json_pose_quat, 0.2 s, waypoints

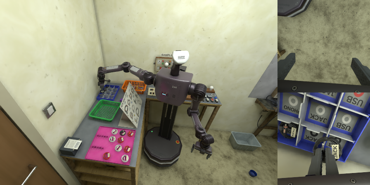R 107 -825 910, 0 -17 -99, 75 65 -11, 6. L 324 368 780, 0 0 -100, 0 100 0, 110. Base. Camera 1045 167 1818, -72 -37 -59, -46 89 0
{"right": {"position": [0.107, -0.825, 0.910], "rotation": [0.035, 0.411, 0.908, -0.075], "gripper": 0.006}, "left": {"position": [0.324, 0.368, 0.780], "rotation": [0.001, 0.000, -1.000, 0.000], "gripper": 0.110}, "base": [0.000, 0.000, 0.000]}

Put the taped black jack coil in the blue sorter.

{"right": {"position": [0.084, -0.851, 0.904], "rotation": [0.025, 0.414, 0.907, -0.080], "gripper": 0.000}, "left": {"position": [0.323, 0.368, 0.780], "rotation": [0.001, 0.000, -1.000, 0.001]}}
